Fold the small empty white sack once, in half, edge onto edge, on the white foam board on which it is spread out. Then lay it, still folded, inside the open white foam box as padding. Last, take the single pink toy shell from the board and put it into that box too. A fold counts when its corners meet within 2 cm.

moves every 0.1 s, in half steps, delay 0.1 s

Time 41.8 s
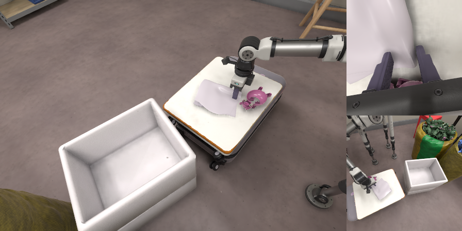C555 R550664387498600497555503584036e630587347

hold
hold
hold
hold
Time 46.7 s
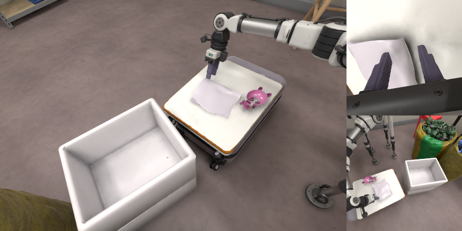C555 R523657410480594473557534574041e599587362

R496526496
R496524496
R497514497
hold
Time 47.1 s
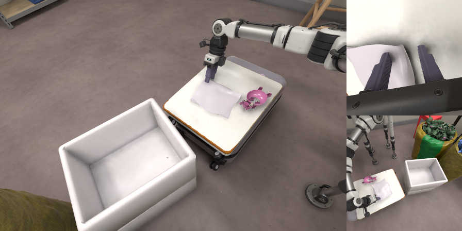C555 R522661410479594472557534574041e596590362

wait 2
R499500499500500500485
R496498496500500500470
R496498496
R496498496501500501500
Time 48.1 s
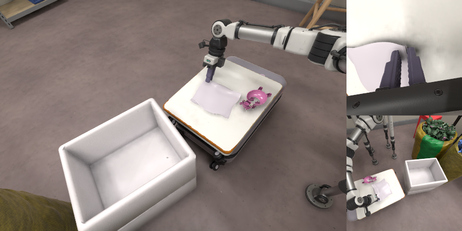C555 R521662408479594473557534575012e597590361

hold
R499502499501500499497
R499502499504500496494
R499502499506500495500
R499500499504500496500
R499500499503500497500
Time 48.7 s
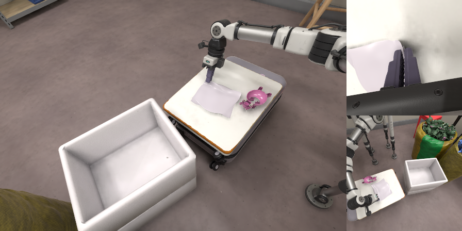C555 R521662408481595476558531575004e597590361

R499500499503500497500
R497502497512500492500e503486506
R497502497522500482496
R496502496528500480500
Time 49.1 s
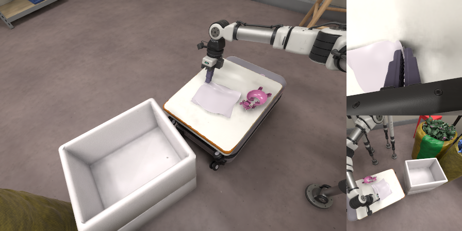C555 R521662408485597480559525577004e598589362

R496504496528500480500
R496504496528500480509
R496504496528500477490
R496504496528500477503e478476512
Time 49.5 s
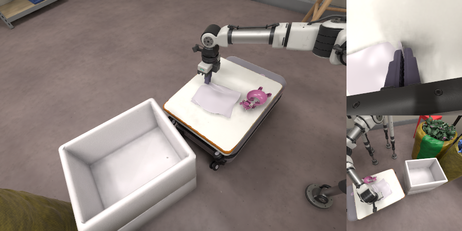C555 R520662407498600497561504579003e597584363

R496504493528500480500
R497504494518500487500
R499504499
hold
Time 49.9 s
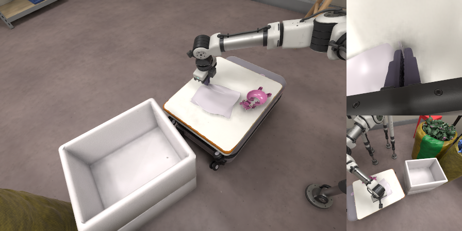C555 R519662406513598517560479577003e593580365

R500500500500500500500
hold
hold
hold
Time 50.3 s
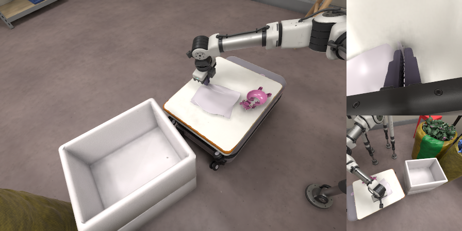C555 R519662406514597518559477577004e593580365

hold
R499502499513500491500
R496502496526500481500
R495502494531500477500
R496504493531500477500
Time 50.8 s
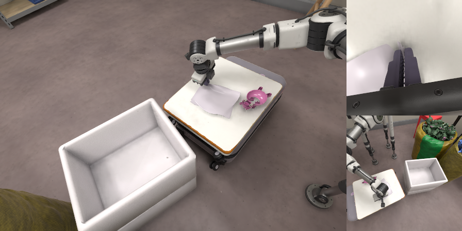C555 R519662406521594527557466575004e590579366

R496502493531500477500
R495502491529500479500e446494503
R496502496519500485500
hold
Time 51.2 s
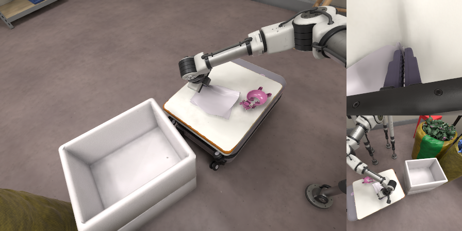C555 R518662404535581546550442564004e580578367

hold
hold
R497500497493500504505
R496496496488500508510
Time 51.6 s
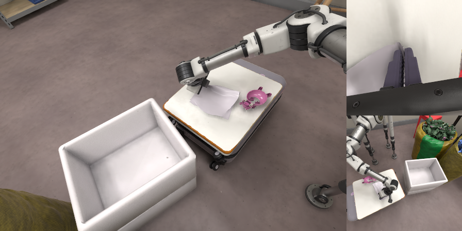C555 R518662404537579549548438562004e578578367

R499494496487500509500
R499494496487500509516
R497490497484500512500
R497486497482500513507
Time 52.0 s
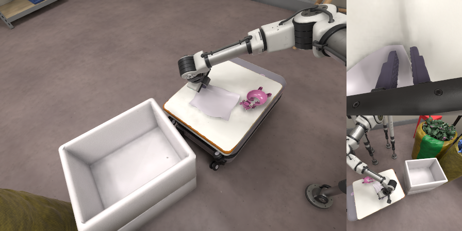C555 R517661403532585542552447567020e582578367

R500482500481500515500
R500480500478500518505
R503478500477500519500
R507478502477500519504
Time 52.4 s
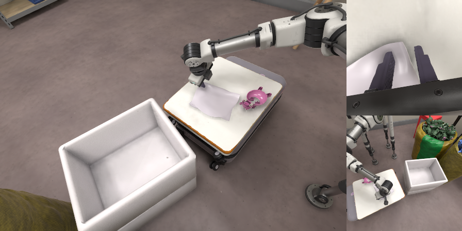C555 R517658403524592531556461573032e589577367

R513478505474500519500e543496493
R515476505472500520504
R517476506474500519500
R515480505477500519500
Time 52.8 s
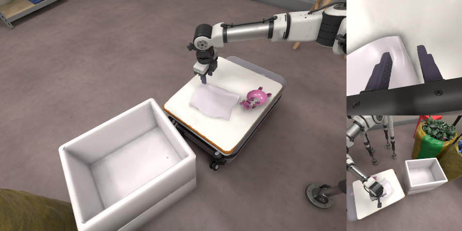C555 R519652404508599511560486579040e598577365

R508488503485500511500
hold
R500500500500500500500
hold
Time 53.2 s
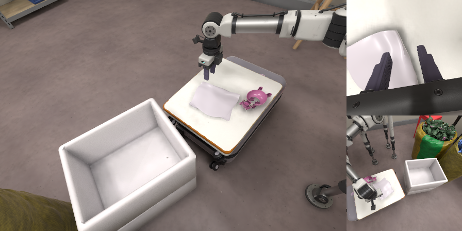C555 R521649404500600500561500580040e602578364

R501502499500500500483
R502510493500496500500
R505520485500494500468
R506524483500492500500
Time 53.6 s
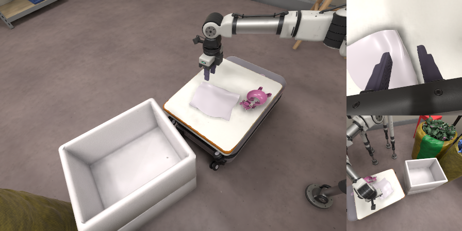C555 R522650404500600500560500580040e602579364

R506526483500492500468
R506524486500492500500
R505520490
R502518496e500500500
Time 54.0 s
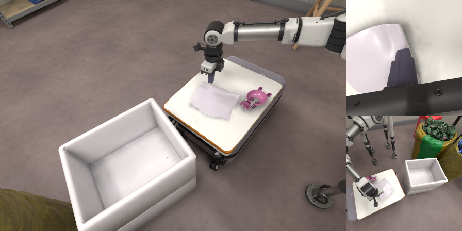C555 R523655400500600500555500583000e604582362

R500516497e496502501
R497512497e497504500
R497512494
R496510493
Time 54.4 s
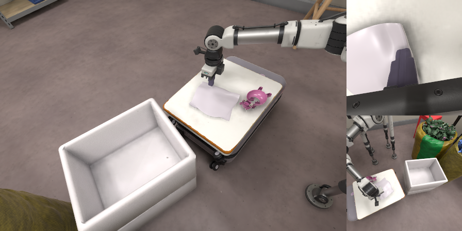C555 R523659400500600500555500584000e604582362

R495508491
R495508491
R495508491
R495508491
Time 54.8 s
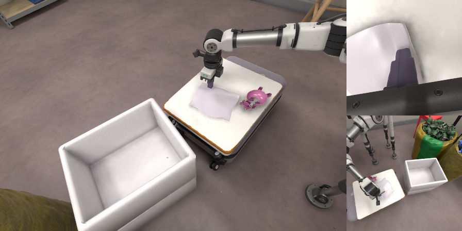C555 R522661398500600500555500584000e603584362

R495508491
hold
hold
R500502500
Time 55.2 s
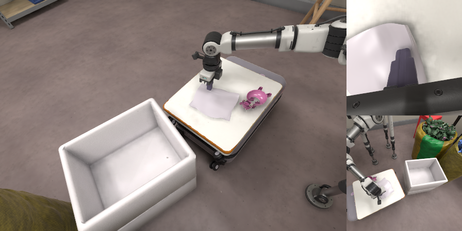C555 R521662396500600500555500584000e603584362

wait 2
R497504497
R496508496
R496508493500498500500
R497508494
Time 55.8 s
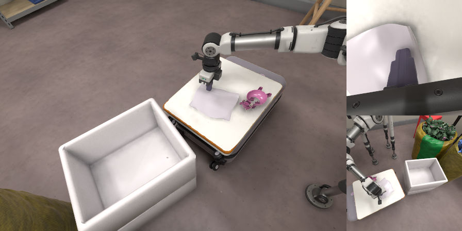C555 R521662396500600500555500584000e603585362

R496510493
R496510493
R497510494
hold
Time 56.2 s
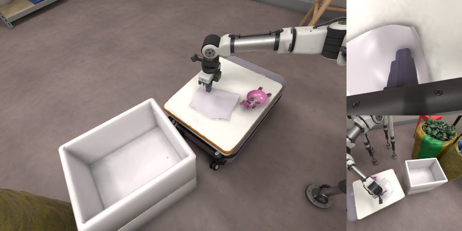C555 R520663395500600501554500584000e602585362

hold
R500498500
R501488501497500500510
R501480507494500503508
R502474511491500505519
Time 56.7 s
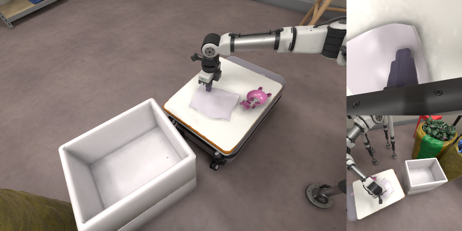C555 R520662395500600499554501584000e602585362

R501470516486500508500
R498470518481500512521
R499476525477500516500e494498503
R502482531474500516527
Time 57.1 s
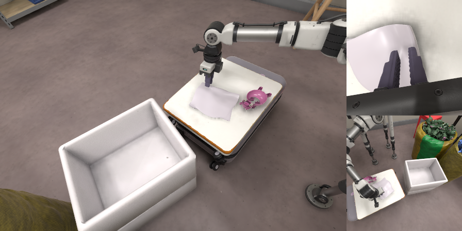C555 R520656398493599488553514583022e603584362

R501486534474500516500
R500490530478500515500
R501494518487500509500
hold
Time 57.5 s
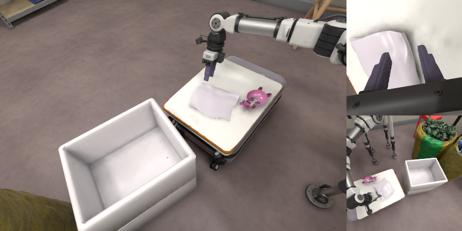C555 R520653405483595472551533580042e599585363

hold
hold
R497518497509500495503
R495534494516500491500
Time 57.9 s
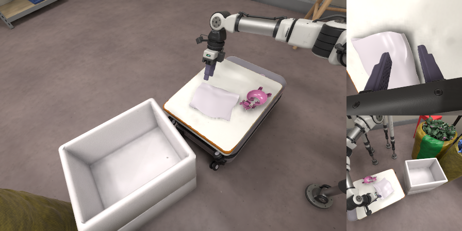C555 R520653405482594471551534579042e598586363

R492536491512500492500
R495528494
R493526495503500497500
R495526494504500499489e497504500
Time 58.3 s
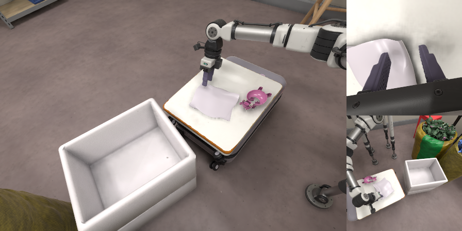C555 R519660404486596477552526581045e598588362

R497516494
R500504497500500500479
R499500499
R497500497500500500469
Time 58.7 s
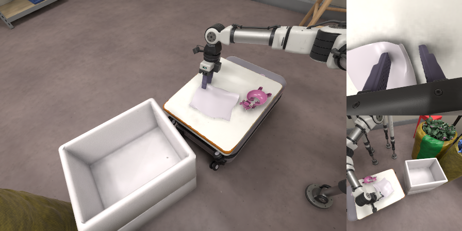C555 R518663403487597479552525582040e597588362

hold
R499500499500500500489
R497502497
hold
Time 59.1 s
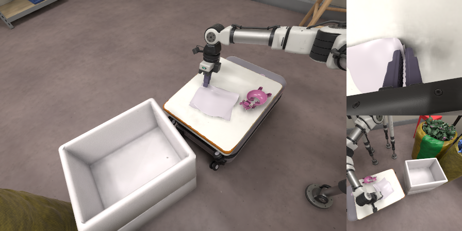C555 R518663403487597479552525582006e597588362

hold
hold
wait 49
R500482497
R499464496
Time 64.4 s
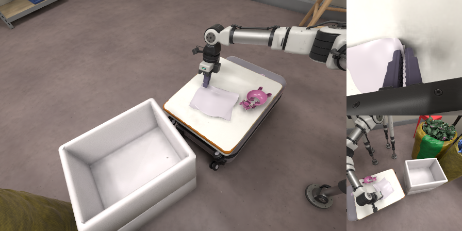C555 R518663402487597479552525582006e597588362

R497452497
R496448496500502500500
R493438493501504499500e511468506
R490426493e508460509
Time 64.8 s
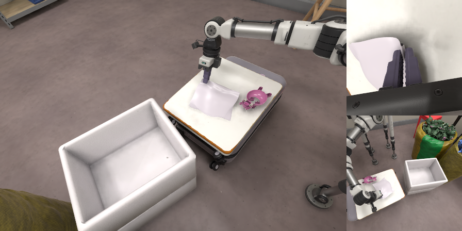C555 R517654401487597479553525581006e599585363

R489414491503504497500e507456510
R486406488503508497500e502454511
R484400488502508496500e498454510
R484400488502508496500e495450510
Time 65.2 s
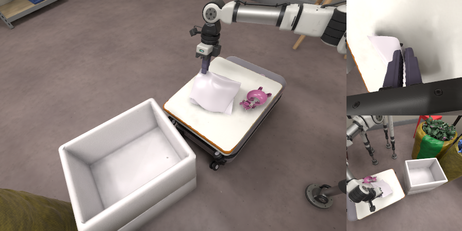C555 R515636399488598482556522580006e601576365

R484402488502506496500e494450508
R484402488500506497500e491444508
R484404488500508497500
R486410488503508497500
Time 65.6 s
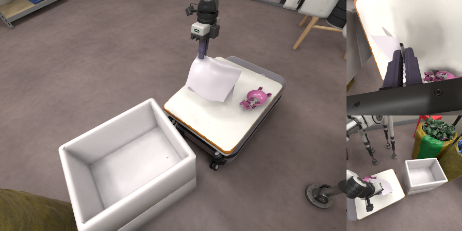C555 R511615397489598484561520577006e599565367

R489426491
R492448494500504497500
R494474497
hold
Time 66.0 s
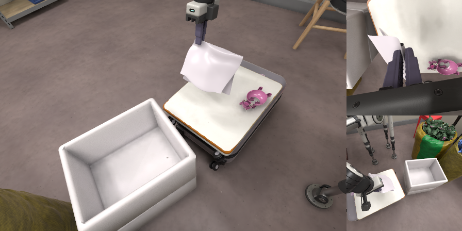C555 R509599395490598485565517574006e597557368

hold
hold
hold
hold
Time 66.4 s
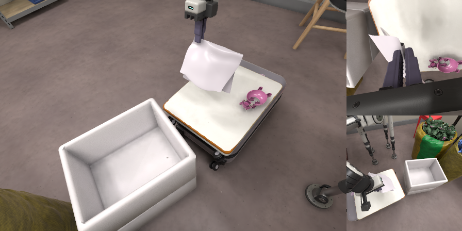C555 R509598394491598485565517574006e596556368

R488490487500506503500
R473476471501512504500e497484500
R459464456501520504500
R454458447501524504500
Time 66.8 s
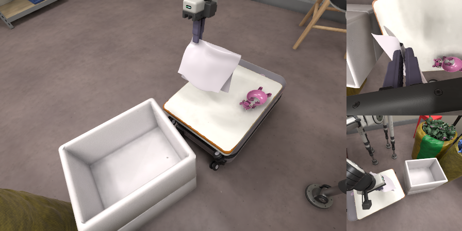C555 R506596391488598486568518571006e596555368

R449458441501524504500
R446458441501524504500e477474502
R443464441500524506500e472472502
R440468441500522506500
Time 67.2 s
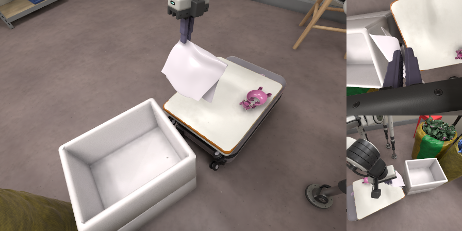C555 R497588381484598489578519560006e592550368

R439478439500514506500
R435484435
R432492435498500504500e443488501
R430496436e439490499
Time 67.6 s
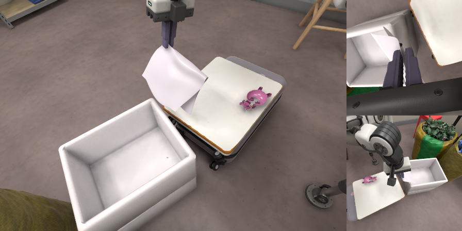C555 R484582368479597492584522549006e582547369

R432498438498500504500e439490496
R432502438498500504500
R432500438500500506500
R430498436
